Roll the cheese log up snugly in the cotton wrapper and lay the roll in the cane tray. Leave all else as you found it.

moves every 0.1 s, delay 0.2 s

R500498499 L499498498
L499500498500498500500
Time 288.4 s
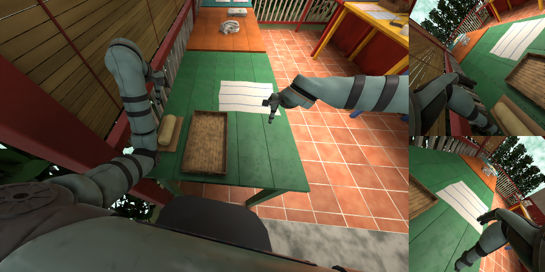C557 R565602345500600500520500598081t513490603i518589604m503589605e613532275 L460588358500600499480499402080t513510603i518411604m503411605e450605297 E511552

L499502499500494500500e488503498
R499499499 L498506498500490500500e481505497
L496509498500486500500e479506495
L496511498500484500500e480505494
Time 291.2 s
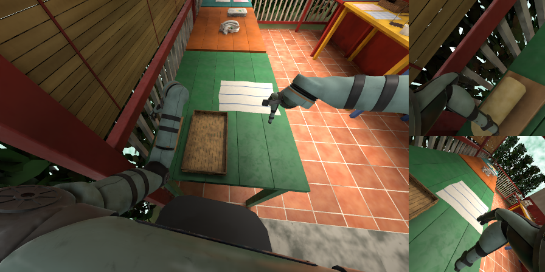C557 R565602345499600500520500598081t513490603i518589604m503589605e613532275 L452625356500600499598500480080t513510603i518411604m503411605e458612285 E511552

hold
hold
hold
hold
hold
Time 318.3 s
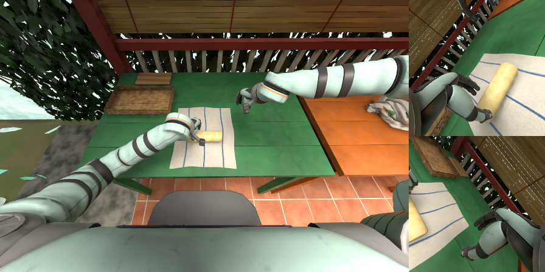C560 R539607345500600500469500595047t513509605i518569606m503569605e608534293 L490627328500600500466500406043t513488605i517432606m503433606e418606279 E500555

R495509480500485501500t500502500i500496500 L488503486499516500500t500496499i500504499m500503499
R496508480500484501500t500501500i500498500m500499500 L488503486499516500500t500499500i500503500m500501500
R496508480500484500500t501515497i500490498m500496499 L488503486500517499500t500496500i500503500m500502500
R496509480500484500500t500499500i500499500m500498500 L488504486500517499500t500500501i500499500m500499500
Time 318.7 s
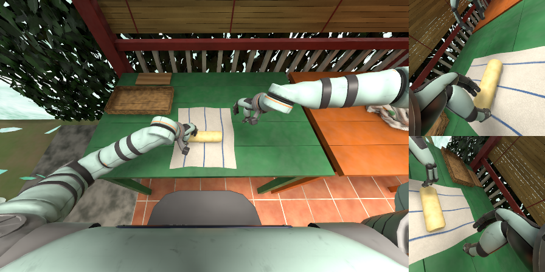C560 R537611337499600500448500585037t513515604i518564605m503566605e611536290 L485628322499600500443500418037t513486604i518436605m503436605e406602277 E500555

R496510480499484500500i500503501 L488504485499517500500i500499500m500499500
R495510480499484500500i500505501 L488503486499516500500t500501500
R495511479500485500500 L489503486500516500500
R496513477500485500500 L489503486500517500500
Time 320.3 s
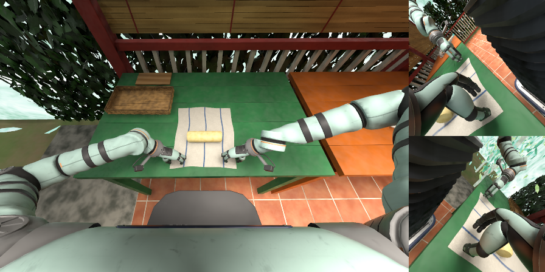C560 R530641301500600500400500510037t513515604i518564605m503564605e608547295 L469644301500600500400500498037t513486605i518436605m503436605e384588267 E500555

R500501498
hold
hold
hold
hold
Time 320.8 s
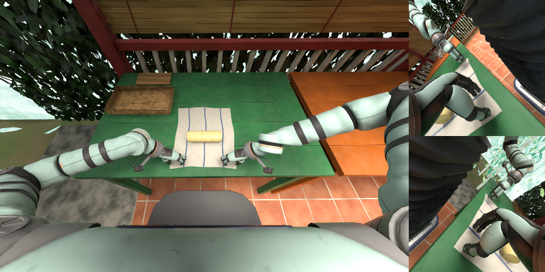C560 R530644300500600500400500505037t513515604i518564605m503564605e606549296 L469644301500600500400500498037t513486605i518436605m503436605e384588267 E500555

R500498498 L501498499
hold
L501499499
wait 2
R500500500500501500500 L500500499500499500500
R499503500500502500500 L501502499500497500500
R498505500500503500500 L501505498500496500500
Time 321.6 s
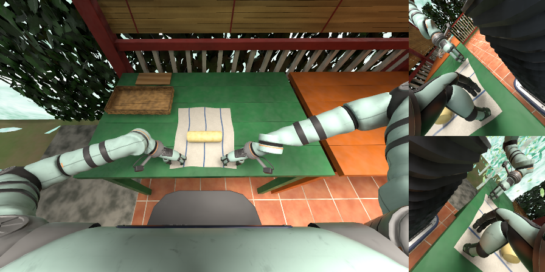C560 R530644300500600500400500505037t513515604i518564605m503564605e606549296 L469644301500600500400500498037t513486605i518436605m503436605e384588267 E500555

R498507500500504500500 L501506498500495500500
R498508499500503500500 L501506498500496500500
R499508499500503500500 L501507498501497500500
R499506499 L500506499
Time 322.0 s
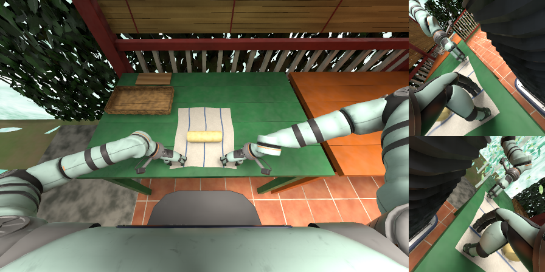C560 R529646300500600500400500510037t513515604i518564605m503564605e607553295 L469647301500600499400500492037t513486605i518436605m503436605e384590265 E500555

R500504499 L500503499
R500502499
Ri500501500m500501500
hold
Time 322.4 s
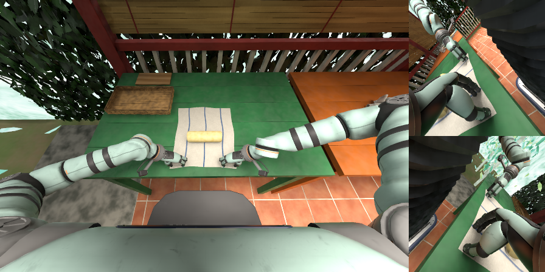C559 R529649300500600500401500512036t513514604i518563605m503564605e607557294 L469649301500600500401500490037t513486604i518436605m503436605e385592264 E500555

hold
R499502499t500505500i500496500m500496500 L501501499t500495500i500505500m500505500
R498502499 L503501499
R497502499i500496500m500496500 L504501500t500495500i500505500m500505500
R497502500t500504500i500496500m500496500 L503501500t500495500i500505500m500505500
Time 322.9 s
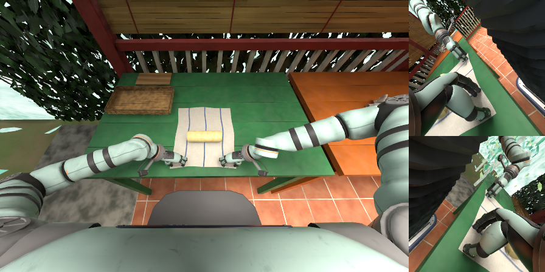C559 R528649300500600500401500512034t513515604i517562605m503562605e607558295 L470649301500600500401500490034t513485604i517438605m503438605e385592264 E500555

R497502499t500504500i500496500m500496500 L503501499i500505500m500505500
R497501499i500496500m500496500 L504501499t500495500i500505500m500505500
R497501499t501505500i501496500m500496500 Lt500495500i500505500m500505500
Rt501505500i501496500m500496500 L501501499t500494500i500505500m500505500
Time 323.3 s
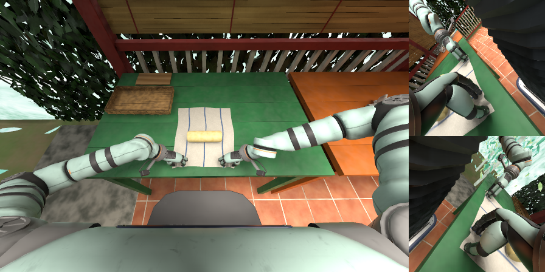C559 R527649300500600500401500512027t512517604i517557605m503557605e606558295 L471649301500600500401500490024t512481605i517443605m503444605e386593265 E500555

Rt501505500i500496500m500496500 L501501499t500494500i500506500m500505500
Rt501505500i500496500m500496500 Lt501494500i500506500m500505500
Rt500505500i500495500m500496500 Lt501494500i500507500m500505500
Rt500505500i500495500m500496500 Lt500494500i500508499m500505500
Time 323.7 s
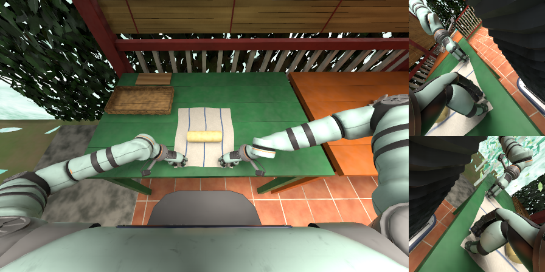C559 R526649300500600500401500512019t512521605i518553605m503552605e606558295 L472649301500600500401500490014t512476605i517448606m503450605e386593265 E500555

Rt500505500m500496500 Lt500494500i500506499m500505500
R501502499t500505500i500499499m500496500 Lt500494500i500503499m500505500
Rt500505500m500495500 Lt500493500m500506500
Rt500505500m500495500 Lt500493500m500506500
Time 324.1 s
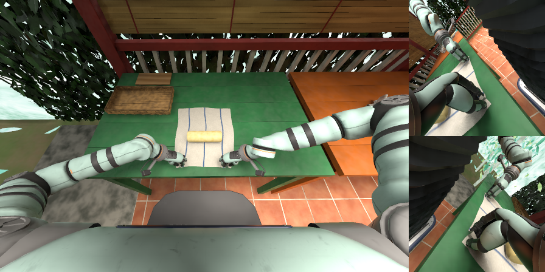C559 R526649300499600500401499512011t513526605i518551606m503547605e606559295 L472649301500600500401500490004t513469605i517451607m503455606e387593265 E500555

Rt500506500i500499500m500495500 Lt500492499m500502499
Rt500506500m500495500 Lt501488496i500509497m501505497
Rt501507499i500501500m500495500 Lt502473489i499519493m501511494
Rt501508499 Lt504463480i498526488m502516492
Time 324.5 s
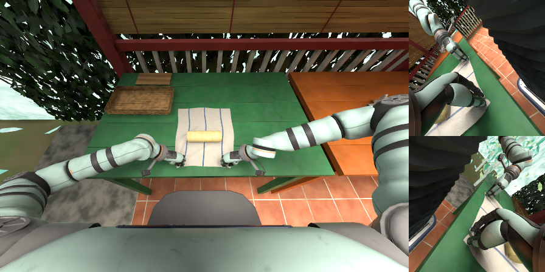C559 R526649300500600500401500512004t512530605i518551605m503542606e606559295 L472649301500600500401500490000t513466606i517452606m503458606e386593266 E500555

Rt501508499i500499500m500498499 Lt505460477i498526486m501517491
Rt502518493i499489497m501494497
Rt504531484i499481492m501489493 Li497526486
Rt505536478i499478489m502486491
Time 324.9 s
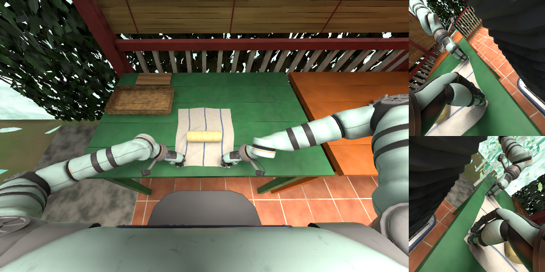C559 R526649300500600500401500512000t513533606i518551605m503540606e606558296 L472649301500600500401500490000t513464606i518455606m503459606e386593266 E500555

Rt504534479i498481490
hold
hold
hold
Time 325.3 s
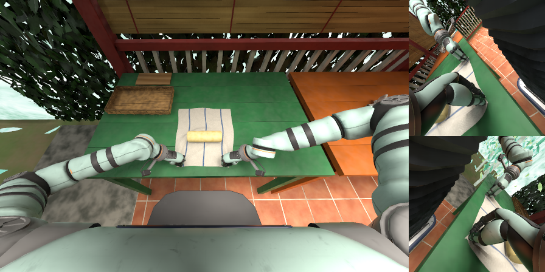C559 R526649300500600500401500512000t514537604i518546604m503539605e606559295 L472649301500600500401500490000t513465606i518456606m503460606e386593266 E500555

hold
R500500499 L499501499
R500499499 L499500500
R500498500 L499499500
R500497500 L499498499
R500496499m502488493 L500497499
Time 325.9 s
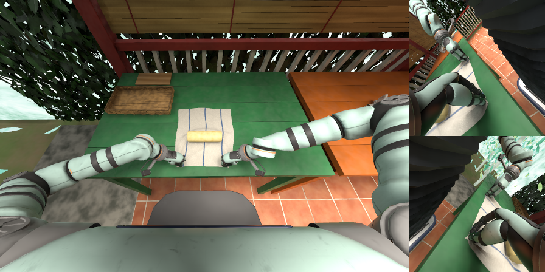C559 R526649300500600500401500512000t514537604i518546604m503539605e606559295 L472649301500600500401500490000t513465606i518456606m503460606e386593265 E500555

R500494499 L500495500
R500492500 L501492501
R500490501 L501490501
R500488502 L500488501499500500500
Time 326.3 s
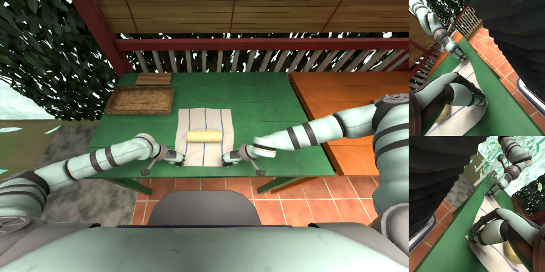C560 R526648300500600500401500512000t514538604i518546604m503537605e606557295 L472648301500600500401500490000t513464606i518456606m503460606e386592266 E500555

R499486503499500500500 L500486502
R499485504498500500500 L501484505498500500500e501495508
R499483506498500500500 L501483507497500500500
R499482508497500500500e483468512 L501483508497500500500
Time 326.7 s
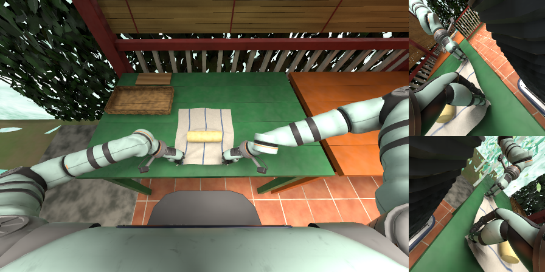C560 R526643302500600499401500512000t514538604i518546604m503537605e605552296 L472643302500600500401500490000t513464606i518456606m503460606e386590268 E500555

R499483508497500500500e477463514 L501482509497500500500
R499483510497500500500e474463512 L501482510497500500500
R500483511497499500500 L501483511497500500500
R500485511497500499500 L501485511498500500500
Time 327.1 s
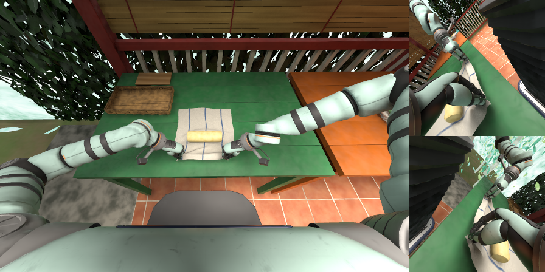C560 R526636305499600495401500512000t514538604i518546604m503537605e599539300 L473636306500600495401499490000t513464606i518456606m503460606e386586273 E500555

R500489509497500499500 L500489509498500500500
R500492505 L500492505
hold
hold
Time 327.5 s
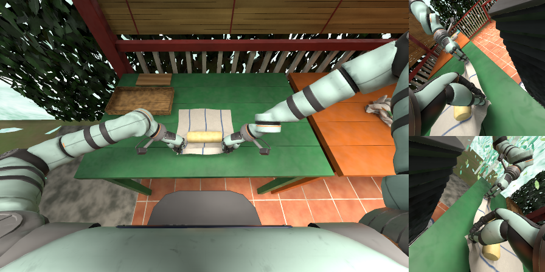C559 R526631310500600491401501512000t514538604i518546604m503537605e588526304 L473631311499600491401499490000t513464606i518456606m503460606e387583278 E500555

hold
L500499499
hold
hold
